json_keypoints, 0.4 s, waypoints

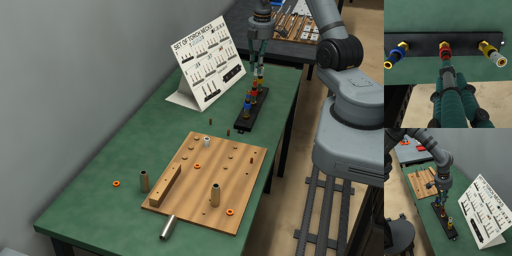R 428 -403 191, -1 1 -100, 68 -74 -1, 20. Base. Camera 168 997 892, 29 -76 -58, -93 -36 0
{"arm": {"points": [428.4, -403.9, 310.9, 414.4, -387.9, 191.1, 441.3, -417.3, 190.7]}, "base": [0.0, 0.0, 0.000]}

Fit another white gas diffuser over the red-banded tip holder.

{"arm": {"points": [428.4, -402.3, 300.1, 421.8, -394.8, 180.1, 435.4, -409.6, 180.1]}, "base": [0.0, 0.1, 0.000]}
